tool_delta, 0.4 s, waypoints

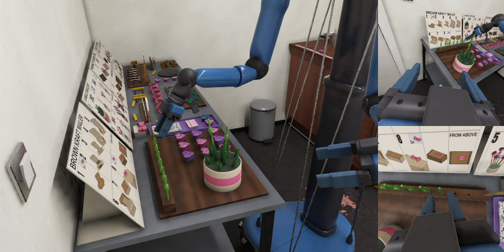R -141 525 930, -51 82 -27, -46 0 89, 32. L 276 404 518, -88 35 33, 35 0 94, 94. Base. Camera 660, -3 48 88, 100 6 0

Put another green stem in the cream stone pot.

R500500546 L500500500
